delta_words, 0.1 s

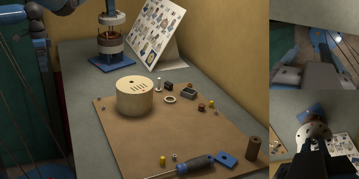R -105 315 1182, 3 100 5, -31 -4 95, 27. L -393 502 1060, 0 100 0, 27 0 -96, 94. Base. Camera 1406, 0 51 86, 100 1 0

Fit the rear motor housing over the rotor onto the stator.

R left 8 down 5 away 4 tipnear 3 ccw 3 tipleft 1 close 10 L right 0 B500500500
